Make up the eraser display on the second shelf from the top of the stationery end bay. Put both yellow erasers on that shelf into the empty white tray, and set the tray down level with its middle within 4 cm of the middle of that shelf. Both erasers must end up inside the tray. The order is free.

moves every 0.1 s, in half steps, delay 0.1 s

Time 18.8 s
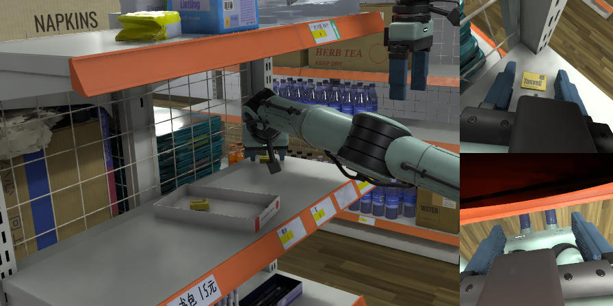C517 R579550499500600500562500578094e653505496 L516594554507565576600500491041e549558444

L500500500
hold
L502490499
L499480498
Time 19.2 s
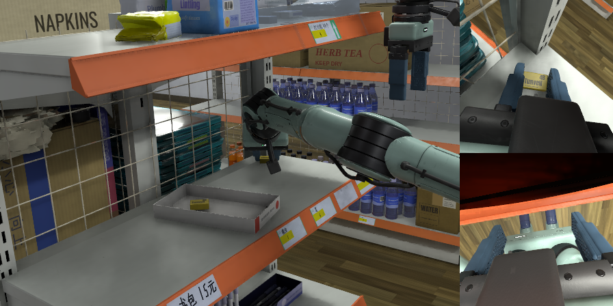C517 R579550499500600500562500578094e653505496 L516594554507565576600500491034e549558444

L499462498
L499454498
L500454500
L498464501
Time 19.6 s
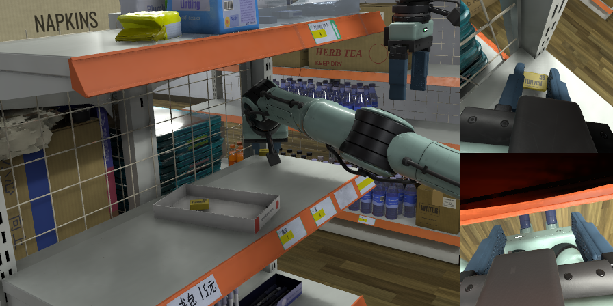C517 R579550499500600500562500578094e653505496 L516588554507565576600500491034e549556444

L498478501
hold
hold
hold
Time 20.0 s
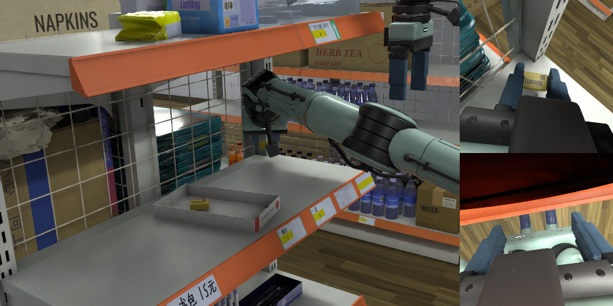C517 R579550499500600500562500578094e652505496 L516585554507565576600500491034e551555446

L496500484502502499500
L491500464e475494457
L481500429500504500500e460484419
L475500400500508500500e454478393
L470500376500510500500e455472375
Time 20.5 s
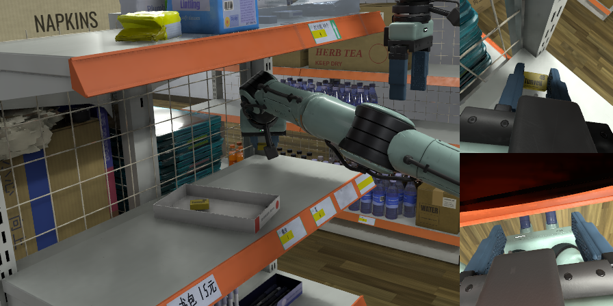C517 R579550500500600500562500578094e653505496 L514585549508564576600499490034e548554440

L468502364500512500500e462474371
L467504357500510500500e472480372
L468502356500510500500
L469500354500510500500
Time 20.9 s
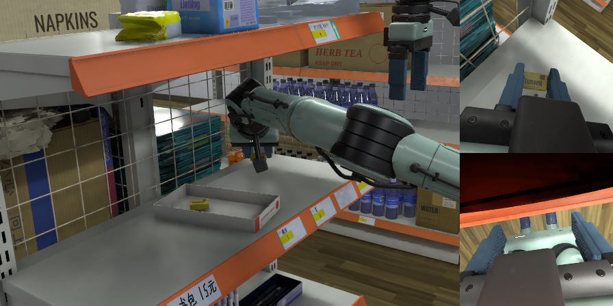C517 R579550499500600500562500578094e653505496 L509585529511564576599500485034e541550420

L469500354500512500500
L467502355500512500500
L467502355500512500500
L466500356500510500500
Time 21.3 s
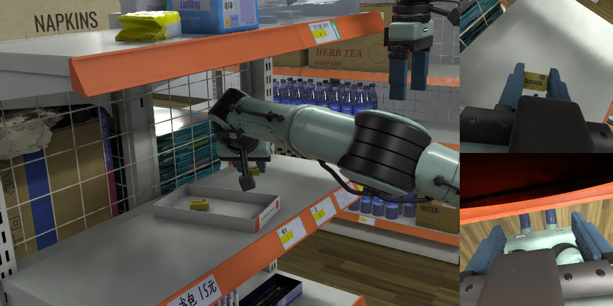C517 R579550499500600500562500578094e652505496 L504585506515564575598500480034e540548402

L467504362499510498500
L471522387501508497500
L477542417501508497500
L487550453
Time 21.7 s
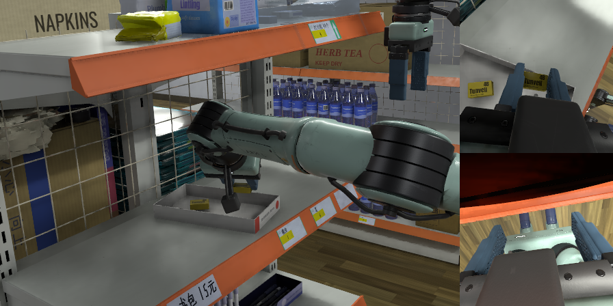C517 R579550499500600500562500578094e652505496 L499586484519564574597500475034e542548388

L493544479500502500500
L498528492
L499514498
L500506500
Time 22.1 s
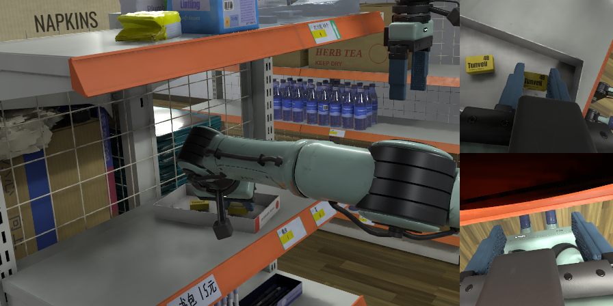C517 R579550499500600500562500578094e652505496 L498593478521564574596500473034e541551385

hold
hold
L500506500500500500517
hold
hold
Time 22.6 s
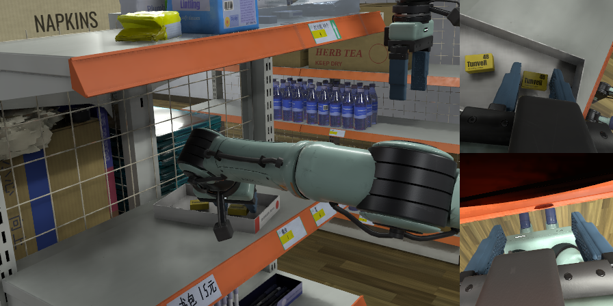C517 R579550499500600500562500578094e652505496 L498593478520564574596500473051e541552384

hold
L500492500e498502501
L500476500498500501500e501494502
L495458482498500501540
L486450451498500501540
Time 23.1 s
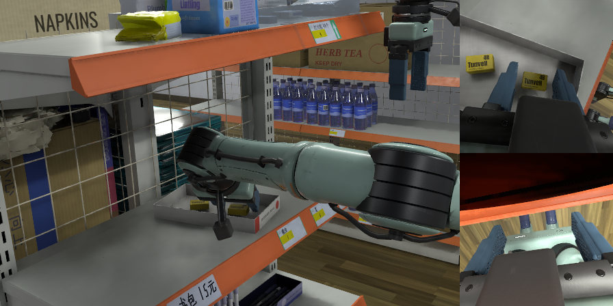C517 R579550499500600500562500578094e652505496 L498592478520564574596500473051e541552384

L475454414498500501532
L464468383
L463482373
L463492377
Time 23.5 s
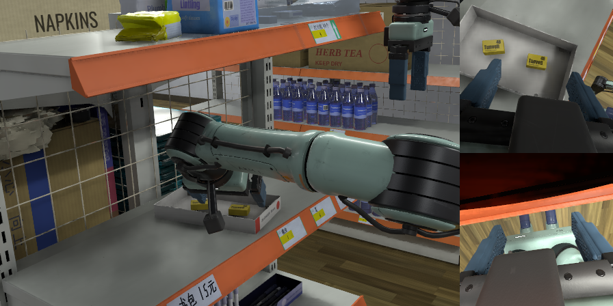C517 R579550499500600500562500578094e652505496 L494585465520565574596501473094e543549380

L473498399
L479502425
L489502454
hold
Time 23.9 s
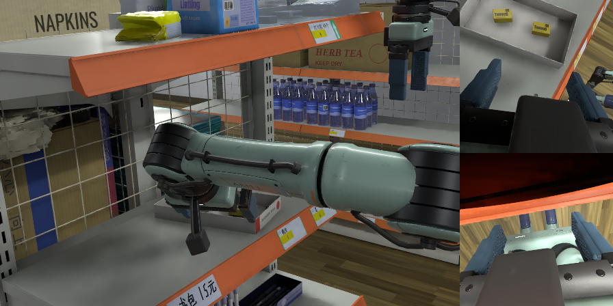C517 R579550499500600500562500578094e653505496 L489584449520565574596501473094e545549374

hold
L499500498
hold
hold
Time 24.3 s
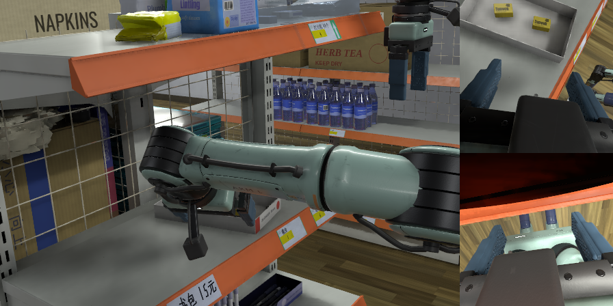C517 R579550499500600500562500578094e652505496 L489585447520565574596500473094e545550373

L500500500
hold
hold
hold
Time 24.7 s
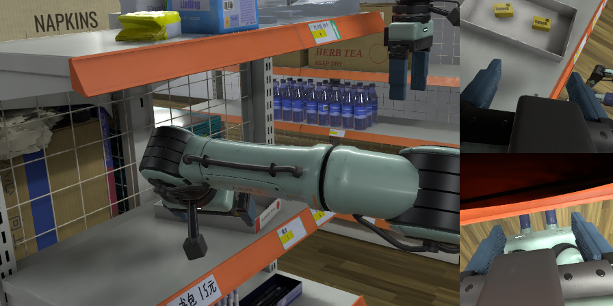C517 R579550499500600500562500578094e652505496 L489585447520565574596500473094e545550373

hold
hold
hold
hold
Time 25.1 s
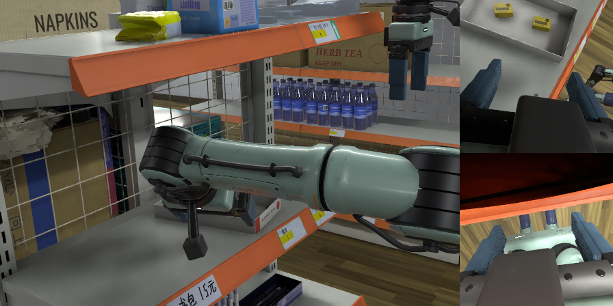C517 R579550499500600500562500578094e652505496 L489585447520565574596500473094e545550373

done
